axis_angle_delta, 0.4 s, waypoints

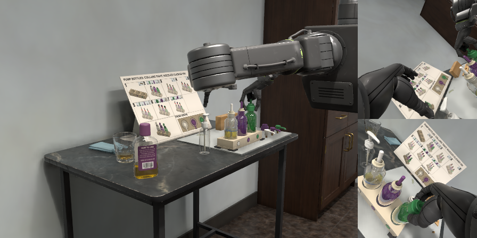R 441 -129 139, -3 -1 -100, 98 19 -3, 28, tips 14 19 104, 20 60 105, 5 59 105, -8 34 48, -18 34 43. L 475 135 220, 47 -43 -77, -57 51 -64, 80, tips 13 7 104, 18 -86 105, 3 -85 106, -11 -86 103, -24 -86 87. Base. Camera -310 1153 397, 65 -73 -20, -75 -66 -1

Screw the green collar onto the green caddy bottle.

right position: 0.1 0.3 -0.1; rotation: 0.00 -0.02 -1.00 44.8; gripper: 1.0; thumb: 0.8 4.9 -3.0; index: -0.3 -2.6 -1.1; middle: -0.1 -2.5 -1.3; ring: -0.1 0.2 -0.1; little: 0.0 0.2 0.0
left position: 0.0 0.1 0.0; rotation: -0.87 -0.47 -0.15 0.1; gripper: 8.0; thumb: 0.1 0.0 0.0; index: 0.0 0.0 0.0; middle: 0.0 0.0 0.0; ring: 0.0 0.0 0.0; little: 0.0 0.0 0.0
base: 0.0 0.0 0.0
